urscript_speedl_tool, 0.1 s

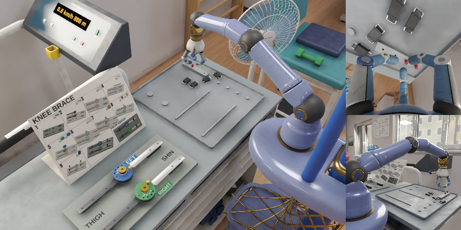R 119 1061 1399, -1 100 2, -76 -2 65, 24, tips 0 -20 133, 18 10 132, -17 10 132. Base. Camera 1138, 1 72 69, 100 -1 0

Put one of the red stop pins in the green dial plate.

speedl(in_tool([-0.043, 0.063, 0.046, -0.03, 0.02, 0.01]), a=5)
rq_move(212)
set_thumb([0.000, 0.000, 0.000])
set_index([0.000, 0.000, 0.000])
set_middle([0.000, 0.000, 0.000])
set_base([0.000, 0.000, 0.00])
